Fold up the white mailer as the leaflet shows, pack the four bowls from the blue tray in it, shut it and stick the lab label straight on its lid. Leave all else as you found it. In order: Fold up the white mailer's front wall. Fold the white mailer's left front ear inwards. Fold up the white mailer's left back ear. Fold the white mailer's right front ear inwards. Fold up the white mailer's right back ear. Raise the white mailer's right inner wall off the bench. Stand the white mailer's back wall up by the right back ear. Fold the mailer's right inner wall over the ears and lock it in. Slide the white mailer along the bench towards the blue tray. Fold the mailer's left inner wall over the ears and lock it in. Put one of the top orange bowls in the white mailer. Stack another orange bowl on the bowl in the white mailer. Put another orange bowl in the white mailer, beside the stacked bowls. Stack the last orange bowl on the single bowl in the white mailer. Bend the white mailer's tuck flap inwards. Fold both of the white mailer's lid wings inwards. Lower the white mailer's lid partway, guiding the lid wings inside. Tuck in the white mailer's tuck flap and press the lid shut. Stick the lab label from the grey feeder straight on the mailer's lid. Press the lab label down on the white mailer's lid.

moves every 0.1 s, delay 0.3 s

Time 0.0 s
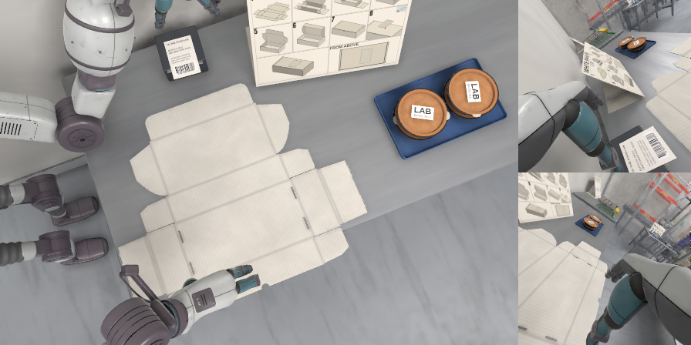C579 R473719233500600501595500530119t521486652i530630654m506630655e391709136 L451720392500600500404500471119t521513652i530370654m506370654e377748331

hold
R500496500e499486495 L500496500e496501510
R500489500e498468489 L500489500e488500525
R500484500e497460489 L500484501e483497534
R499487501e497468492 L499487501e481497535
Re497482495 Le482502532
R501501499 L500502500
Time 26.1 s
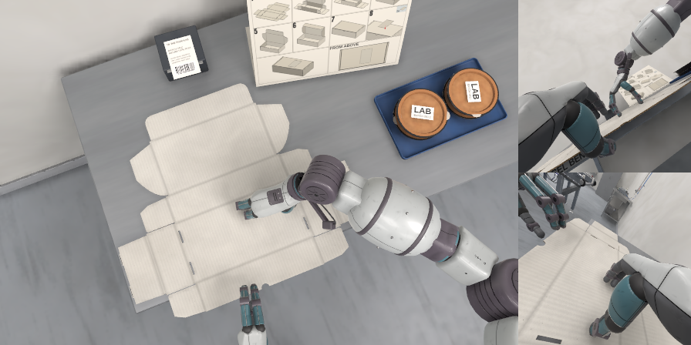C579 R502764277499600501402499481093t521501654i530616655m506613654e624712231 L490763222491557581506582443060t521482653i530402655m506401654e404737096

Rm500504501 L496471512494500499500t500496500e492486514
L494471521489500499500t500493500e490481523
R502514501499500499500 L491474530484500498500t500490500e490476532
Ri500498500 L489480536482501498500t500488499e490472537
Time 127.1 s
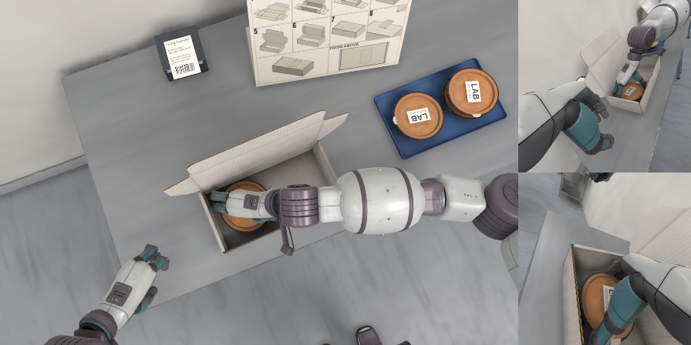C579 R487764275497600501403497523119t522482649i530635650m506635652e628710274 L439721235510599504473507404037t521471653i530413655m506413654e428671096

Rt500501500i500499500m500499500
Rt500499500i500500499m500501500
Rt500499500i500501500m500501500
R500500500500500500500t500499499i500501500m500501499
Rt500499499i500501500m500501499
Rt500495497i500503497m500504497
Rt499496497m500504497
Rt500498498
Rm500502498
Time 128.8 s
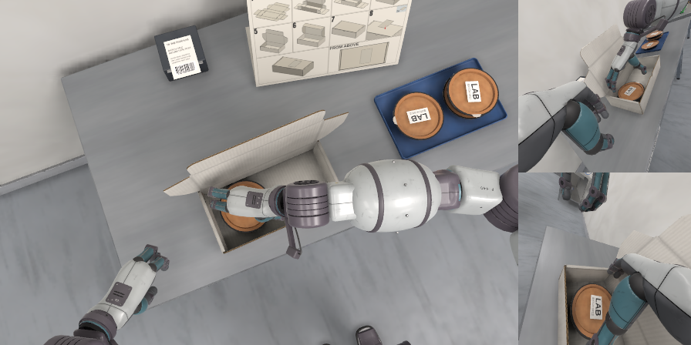C579 R491738274497600501403497523119t522475645i530641646m506642647e634696279 L439721235510599505473507404037t521471653i530413655m506413654e428671096

R575499524499502499500e574492493
R574499523e573492488
R574500523499502499500e571492483
R574500525499503499500e569490479
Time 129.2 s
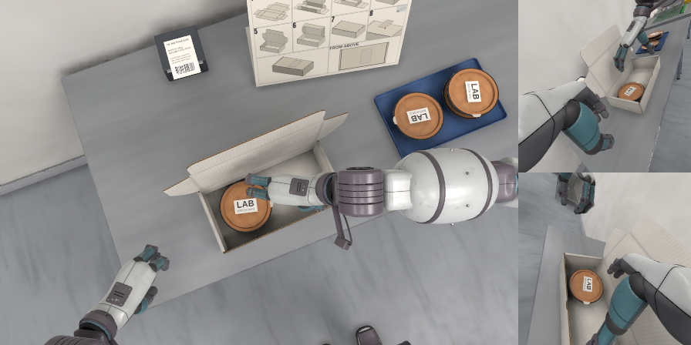C579 R519732283497600502403497525119t522475645i530641646m506642647e663693278 L439721235510599505473507404037t521471653i530413655m506413654e428671096

R573501528e565490476
R570503533499502499500e558489475
R565504541500502499500e549490476
R560505548500503499500e537491480
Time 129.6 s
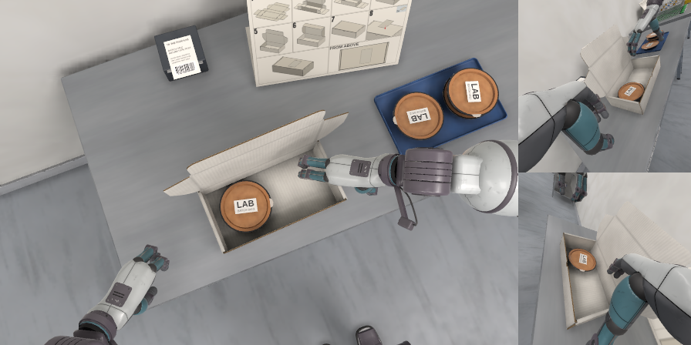C579 R546732291497600501404497529119t522475645i530641646m506642647e686691272 L439721235510599505473507404037t521471653i530413655m506413654e428671096

R556507552499503499500e529493483
R554506555e521494487
R553507555500502500500e515496490
R553510555500503499500e511499492
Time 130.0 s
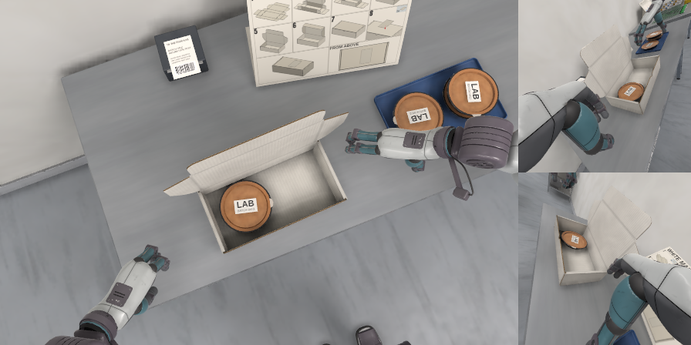C579 R576733311497600501405497532119t522475645i530641646m506642647e709686261 L439721235510599505473507404037t521471653i530413655m506413654e428671096

R546523547500503499500e506505494
R532544533e501512496
R517549518
R506530507
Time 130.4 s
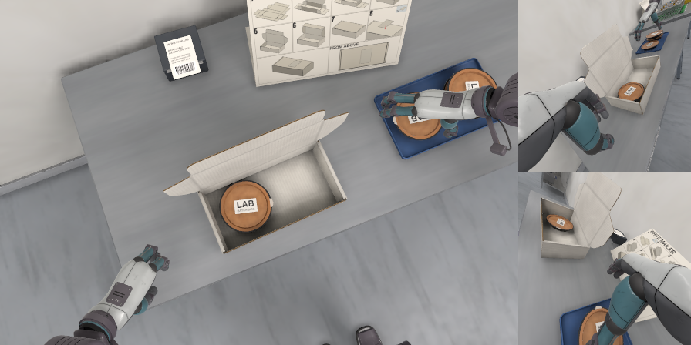C579 R596736331497600501406497534119t522475645i530641646m506642647e714685258 L439721235510599505473507404037t521471653i530413655m506413654e428671096

hold
hold
R500499499
hold
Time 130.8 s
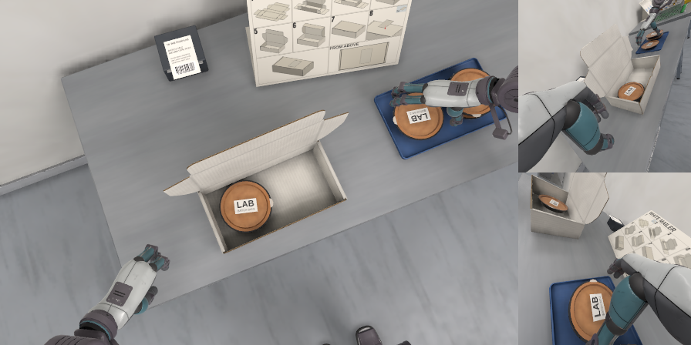C579 R605752341497600500407497536119t522475645i530641646m506642647e713690257 L439722235510599504473507404037t521471653i530413655m506413654e428671096

R500502500t500498499i500503499m500502499
R500511498t499496497i500505497m500504497
R500522496t498496498
R500528497t500498498
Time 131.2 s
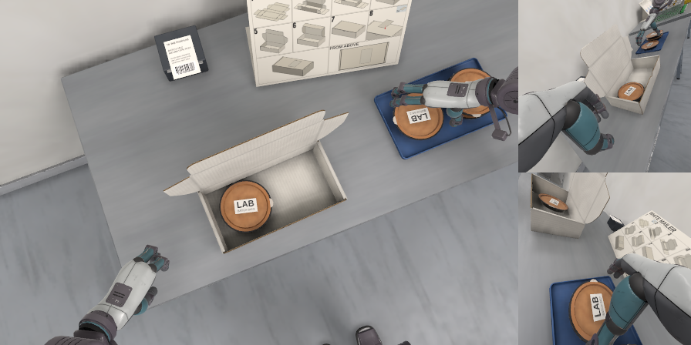C579 R605752341498600501407497536119t522475645i530641646m506642647e714690257 L439721235510599505473507404037t521471653i530413655m506413654e428671096

R500528499
R500518500
R500508499
hold
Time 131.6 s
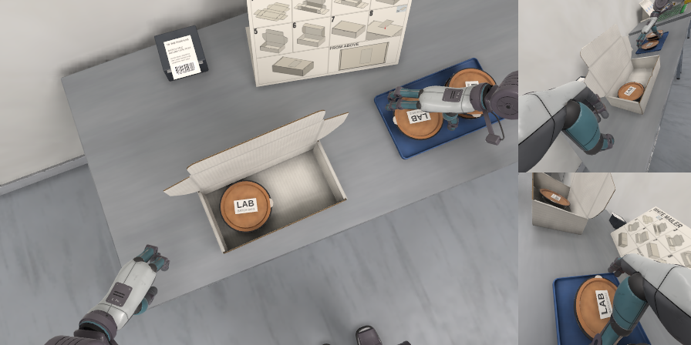C579 R605761340498600501407498536119t521470642i530646643m506646644e713694256 L439721235510599504473507404037t521471653i530413655m506413654e428671096

hold
Rt500501501i500498501m500499501
Rt500505504i500495504m500496504
Rm500495504
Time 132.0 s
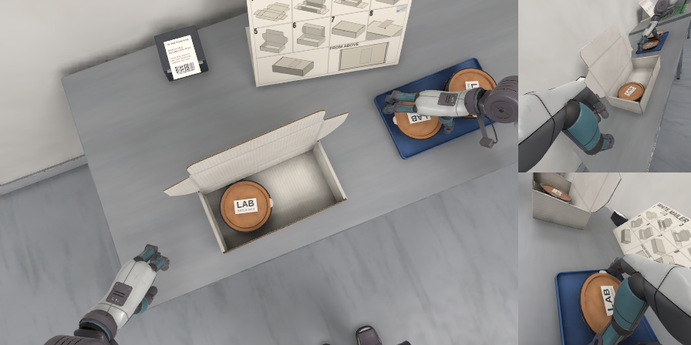C579 R605764340498600501407497536119t522470642i530646643m506646644e713695256 L439721235510599505473507404037t521471653i530413655m506413654e428671096

Ri500495504m500495504
Ri500495503m500495503
Rt500502501
Rt500502501
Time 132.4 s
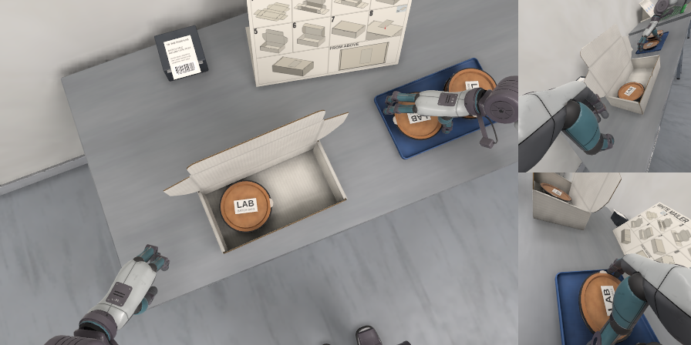C579 R605764340498600501407497536119t522475645i530642647m506642648e713695256 L439721235510599504473507404037t521471653i530413655m506413654e428671096

Rt500502501
Rt500503500i500495502m500497501
Rt500507502i499492503m500495501
Rt500507502
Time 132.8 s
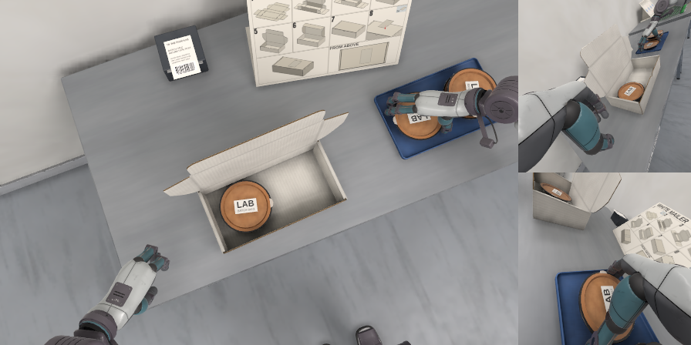C579 R605764340498600501407497536119t521477647i530638649m506638650e713695256 L439721235510599504473507404037t521471653i530413655m506413654e428671096

Rt500505502m500498501
Rt500502501i500495502
Rt499500500i500496502m500500501
Rt499499499i500497501
hold
Rt500504501i499494502m500499500
Rt500508503i499492503m500497500
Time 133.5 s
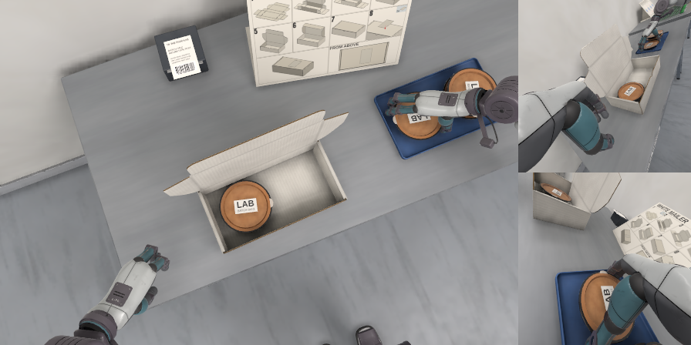C579 R605764340497600501407497536119t521479647i530636650m506634652e713695256 L439721235510599504473507404037t521471653i530413655m506413654e428671096

Rt500510503i499491503
Rt500508502
Rt500506501i500492503
R499500501t499504501
Rt499503501
hold
R500499500t499508502i499488504m500496501
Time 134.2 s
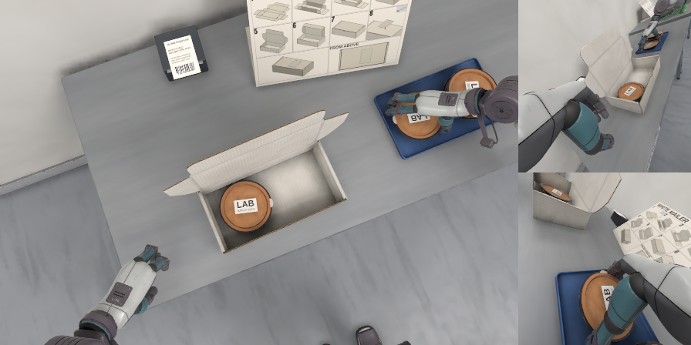C579 R605764340498600501407498536119t522482648i530637650m506634652e713695256 L439721235510599504473507404037t521471653i530413655m506413654e428671096

R500495500t499512503i499486504m500495501
R500487500t499511502
R500476500t498509502i499487504e504488501
R499462500i499488504m501494501e504484502
R498448500e504482502
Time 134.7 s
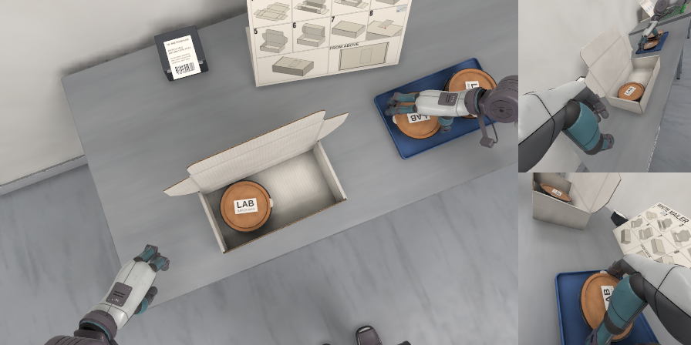C579 R605763340498600501407498536119t522482649i531636650m505634652e713694256 L439721235510599504473507404037t521471653i530413655m506413654e428671096

R491445493e502483503
R477456478500499500500t498507501i499487504e500487503
R464472464e497492504
R457485458500498500500t498506501i499488504e493497506
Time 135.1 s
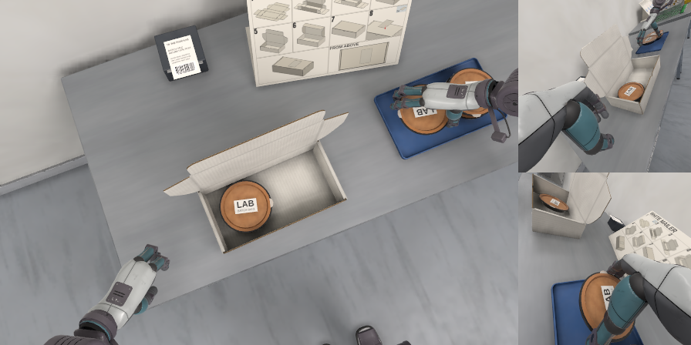C579 R605745340497600501407497536119t522483649i531637650m506634652e715687257 L439721235510599504473507404037t521471653i530413655m506413654e428671096

R456492455
R456495455499498500500
R457494455500498500500
R455494455500498501500e481503512
